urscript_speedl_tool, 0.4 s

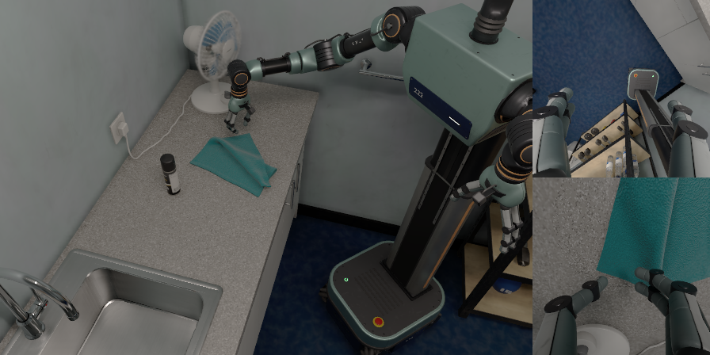R -83 1131 1278, -1 100 -1, -74 -2 -67, 37, tips 0 -28 146, 12 26 146, -12 27 146. L 472 768 575, 0 100 0, -49 0 87, 126, tips 0 75 145, 12 -74 147, -12 -74 147. Camera 1211, 1 74 67, 100 -1 0

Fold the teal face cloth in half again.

speedl(in_tool([-0.101, -0.045, 0.003, -0.01, 0.00, 0.15]), a=5) # right
rq_move(180) # right
set_thumb([0.000, 0.000, 0.000]) # right
set_index([0.000, 0.000, 0.000]) # right
set_middle([0.000, 0.000, 0.000]) # right
speedl(in_tool([0.000, 0.001, 0.000, 0.00, 0.00, 0.00]), a=5) # left
rq_move(0) # left
set_thumb([0.000, 0.000, 0.000]) # left
set_index([0.000, 0.000, 0.000]) # left
set_middle([0.000, 0.000, 0.000]) # left
